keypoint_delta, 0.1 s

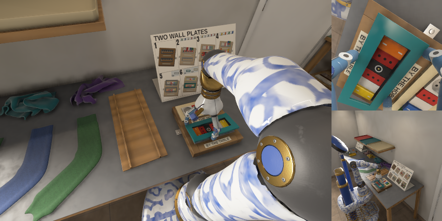R 154 474 323, 8 99 -13, -30 15 94, 118, tips 0 -60 147, 60 37 147, -61 37 147. Base. Head -16 50. Camera 535, 0 77 64, 100 0 0

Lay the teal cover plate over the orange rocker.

R500503500496502514505498486t500506500i499497501m501497501 B500500500 E499500
